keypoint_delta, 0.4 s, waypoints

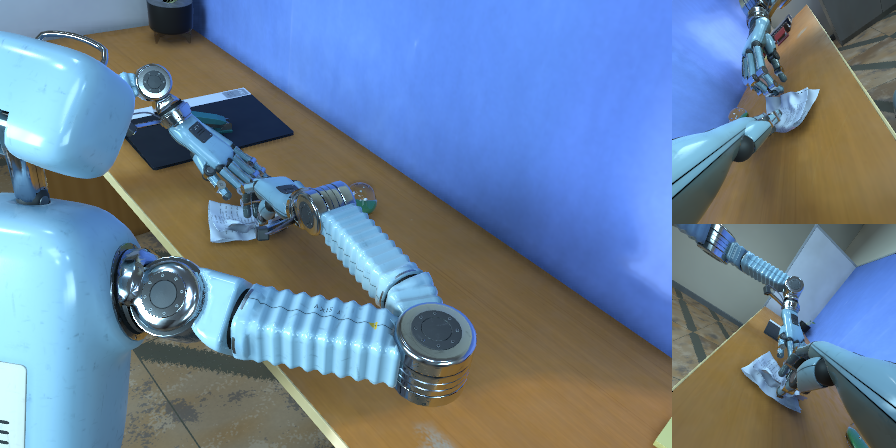R -71 704 957, -12 99 11, -43 -15 89, 26, tips 18 91 122, 25 134 127, 7 132 127, -11 131 122, -27 127 107. L -180 750 1119, -12 98 16, -91 -17 38, 54, tips 57 -140 61, 30 -204 87, 5 -218 92, -20 -206 88, -45 -175 76. Camera 750, 5 58 81, 100 -9 0

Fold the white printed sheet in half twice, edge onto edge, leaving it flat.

R500500501502501495499500503t500500500i500500500m500500500r500501500l500500500 L500500500504502499496500502t501500500i499501503m501504507r500500500
